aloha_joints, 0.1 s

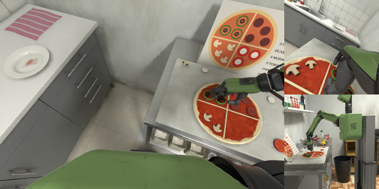R joints -50 119 103 39 65, 381 -302 1016, -10 15 -98, 29 95 11, 26, tips 17 19 106, 16 76 108, 6 44 74, -10 40 66. Torso joints 796. Camera 114 4 1532, 47 3 -88, 7 -100 0
[-0.875, 2.080, 1.802, 0.681, 1.132, 0.27, 0.017, 0.019, 0.106, 0.016, 0.076, 0.108, 0.006, 0.044, 0.074, -0.010, 0.040, 0.066, 0.796]

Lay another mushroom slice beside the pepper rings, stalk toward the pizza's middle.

[-0.834, 2.012, 1.802, 0.580, 1.191, 0.28, 0.017, 0.017, 0.106, 0.016, 0.076, 0.108, 0.006, 0.044, 0.074, -0.010, 0.040, 0.066, 0.796]
